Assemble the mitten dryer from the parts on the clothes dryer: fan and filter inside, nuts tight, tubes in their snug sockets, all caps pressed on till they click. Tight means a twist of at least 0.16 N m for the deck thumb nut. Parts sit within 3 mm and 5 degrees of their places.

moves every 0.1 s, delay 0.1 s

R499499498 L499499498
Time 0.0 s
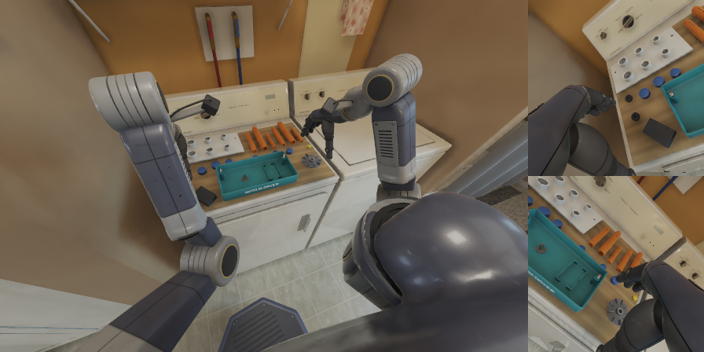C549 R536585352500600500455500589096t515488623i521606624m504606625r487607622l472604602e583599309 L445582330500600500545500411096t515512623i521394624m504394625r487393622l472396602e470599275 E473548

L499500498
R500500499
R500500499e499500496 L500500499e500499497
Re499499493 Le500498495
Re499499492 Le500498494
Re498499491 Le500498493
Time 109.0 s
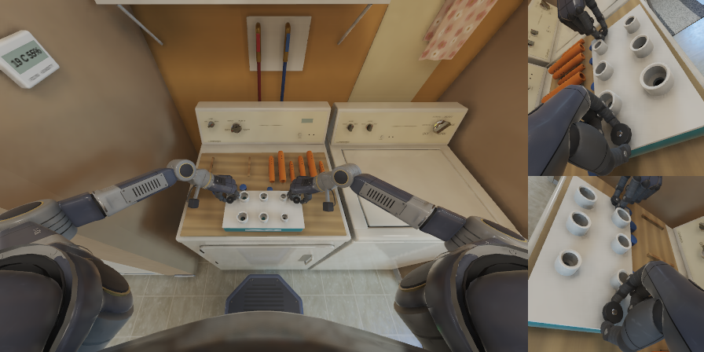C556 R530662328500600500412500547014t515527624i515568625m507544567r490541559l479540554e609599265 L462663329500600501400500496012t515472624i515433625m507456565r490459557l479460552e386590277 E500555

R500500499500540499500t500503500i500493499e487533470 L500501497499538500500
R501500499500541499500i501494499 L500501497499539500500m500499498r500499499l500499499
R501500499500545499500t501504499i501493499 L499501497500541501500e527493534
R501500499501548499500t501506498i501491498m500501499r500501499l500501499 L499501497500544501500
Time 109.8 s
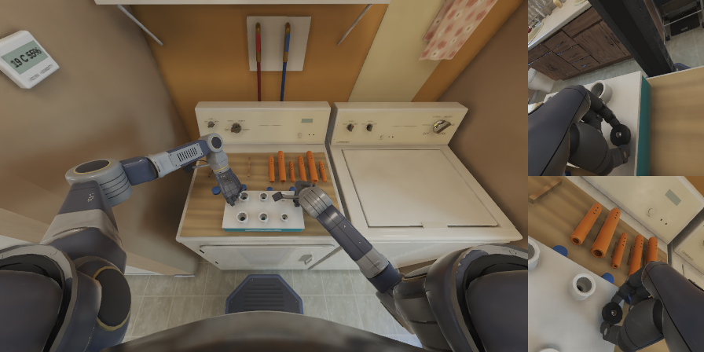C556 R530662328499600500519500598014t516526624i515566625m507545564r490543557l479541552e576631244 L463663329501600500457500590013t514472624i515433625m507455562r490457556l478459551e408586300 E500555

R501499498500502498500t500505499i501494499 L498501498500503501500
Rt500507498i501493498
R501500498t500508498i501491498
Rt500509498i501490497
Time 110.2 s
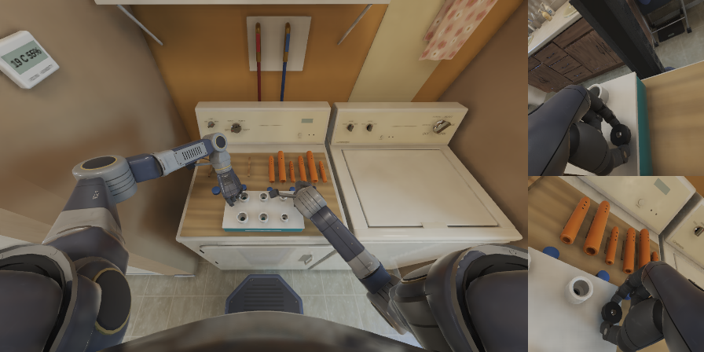C556 R530662328500600500521500598014t516527624i516567625m507545563r490543557l478541552e575631244 L463663329501600500459500591013t514472624i515433625m507455562r490457556l478459551e409586301 E500555

Rt500508499i501491498 Lt502492498i502510498
R501500499500498500500t500503499i500496499 L497501498500499500500t501497499i501504499
R501500499500495500500t500499500i500501500 L497501497500496500500t500501500i500499500
R501499499500482500500t500498500i500502500 L497501497500484501500t500502500i500498500
R500499499500466500500i500502500 L497501498500470501500t501503500i500497500e476505481
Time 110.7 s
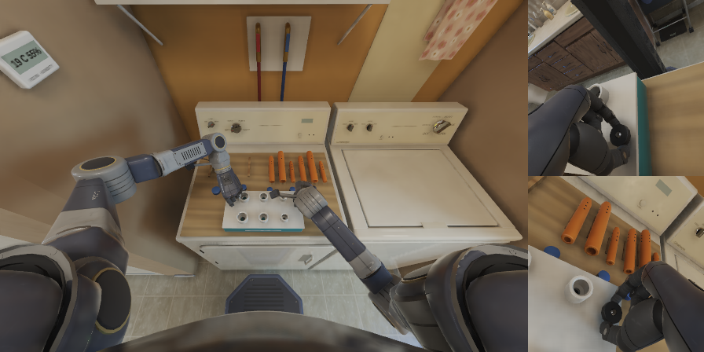C556 R530662328500600500515500599016t517525624i516568625m507545563r490543556l478541552e580629245 L463663329501600500454500589015t513473624i515432625m507455562r490457556l478459551e406587299 E500555

R500500498500456500500t500499500 L499501498501460500500
R499500498500451500500 L500501499501455500500e467509467
R499500498500452501500 L501501500500455499500
R500500499500455501500 L501501500500458499500e475506468
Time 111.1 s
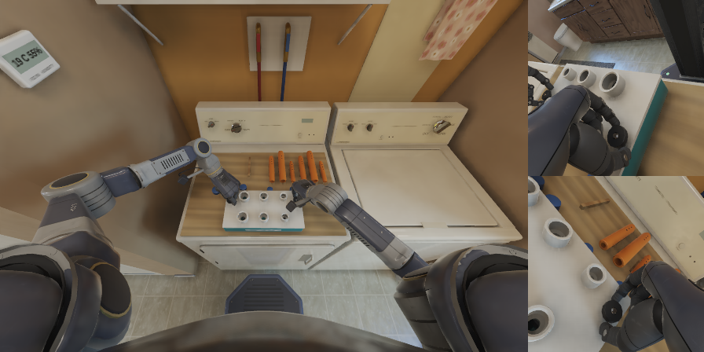C556 R530662328501600500452501588018t516524624i516570625m507545563r490543556l478541552e603612254 L462662329499600500412499548018t514476624i515430625m507455562r490457556l478459551e393590286 E500555

R501500500500458501500 L501501500501461500500i499499500
R501500500500460501500 L500501500501463500500
R500499500500461501500 L500501500500463500500i499498501e484497477
R499499500500461501500 L499501500500463500500
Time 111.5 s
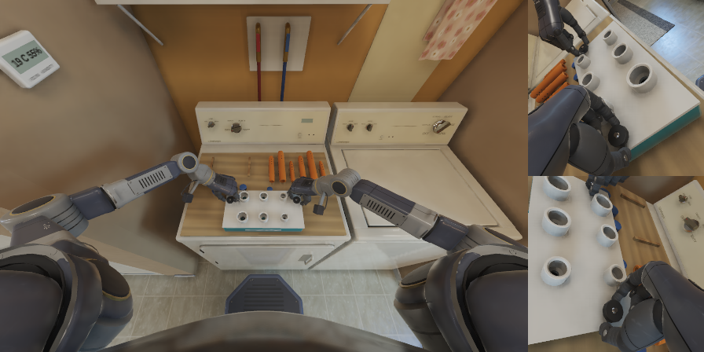C556 R531662328501600500410501543018t516524624i516571625m507545563r490543556l478541552e610595269 L462663329499600500400499492018t514476624i515430624m507455562r490457556l478459551e384590275 E500555

R499499500500462501500i501498500 L499501500501464500500e491501481
R500499500500463501500 L500502499501465500500e495512479
R500499500500463501500 L500502499500465500500
R499499500500462500500 L500502500500464500500e510537472
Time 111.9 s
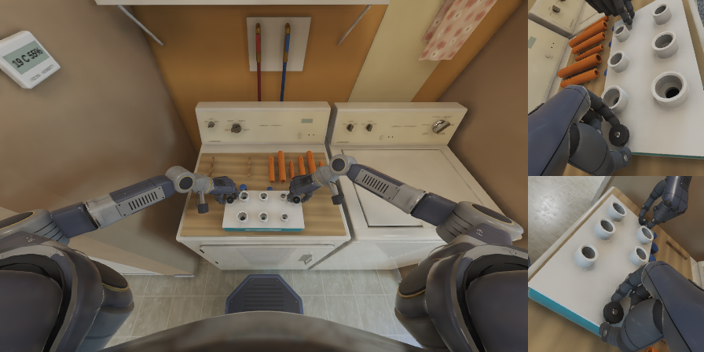C556 R530662328500600500401500487018t516524624i517570625m507545563r490543556l478541552e604594280 L462662328500600500418500443018t514476624i515430625m507455562r490457556l478459551e382593266 E500555

R499500500500460500500 L499502500500462500500
R500500500500457500500i499501500m500500501r500500501l500500501 L499502500500459501500i499497500
R500499500500461500500t498504500i498496500m500499511r500497510l500498508e471490532 L498501501501462501500t501497501i500499501m500501512r500503510l501502509
R499499499500475500500 L498501501501474501500
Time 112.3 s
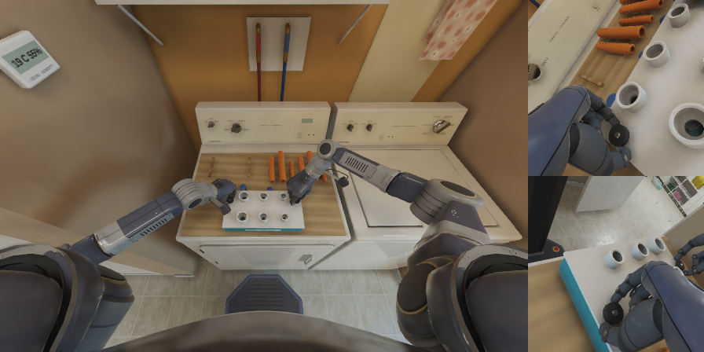C556 R530662329499600500427499432017t516524624i516569625m507545564r490543557l478541552e592591294 L463663328500600500462500408018t514476624i515430625m507455563r490457556l478459551e393614253 E500555

R500500499500489499500t499500500i500496500 L499501500500488501500t501496500
R500500499500500499500t500503499i501497499r500500501l501500501 L500501499500499500500i501504499l500500501
R500500499500513500500t500508498i501493498m500500498r500501498l501500498 L500502499500511500500t501492498i501509498m500500499r500500499l500500499
R500500499500529500500t500511497i501490497m500500497r500500497e521507479 L500502498499528500500t501488497i501513497m500500497r500500497l500500497
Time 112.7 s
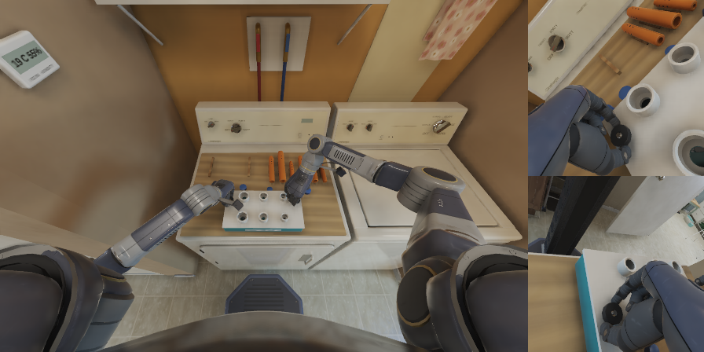C556 R530662328500600500435500424015t516525624i515567625m507544574r490540566l479539559e592591294 L462662329500600500473500404015t515473624i515431625m507456574r490460566l479461559e394615252 E500555

R500500499500540500500t501511498m500500497r500500497l501500497 L500502498499538500500l501500497
R500500500500540500500t502507499i501494499m500500497r500500497e526508468 L501502498500537500500m500500497r500500497
R500499500501538500500t501504499i500496499m500500497r500500497l500500498 L501502498500535500500m500500497r500500497l501499498
R500499500501536500500t501504499m500500497r500500497l500500498 L500502498499534500500t499491498m500500497l501500498e491456535
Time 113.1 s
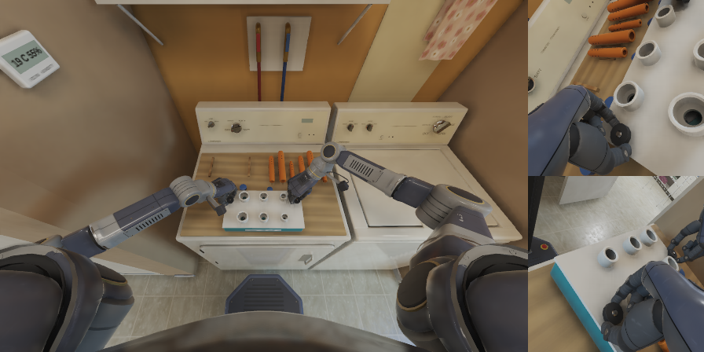C556 R530662328500600499405500470014t515527624i516567625m507544570r490540562l479539556e603594281 L462663329499600501429500430012t516471624i515432625m507456570r490460562l479461556e382594266 E500555

R500500499500535500500m500500497r500501498l500501498 L500502498499533500500m500500497r500499497l500500498
R501500499500535500500e515499477 L500502498499532500500
R501500499500536500500e512501477 L500502498499533499500t498491497m500500497r500499497l500500498
R501500499500538500500r500501499e505514472 L500502498499536499500
